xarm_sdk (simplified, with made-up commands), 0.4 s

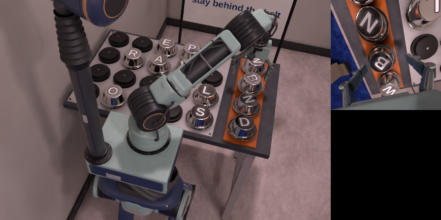R 535 -301 80, 0 0 -100, 0 100 0, 126. Base. Camera -604 -212 1127, 62 15 -77, 27 -96 3
arm.set_servo_cartesian([535.5, -300.6, 79.9, 179.8, -0.2, -180.0])
arm.set_gripper_position(773)
base.move(0.0, 0.0, 0.0)

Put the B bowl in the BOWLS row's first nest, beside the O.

arm.set_servo_cartesian([535.8, -317.8, 80.0, 180.3, 0.0, -181.5])
base.move(-0.2, 0.0, 0.0)
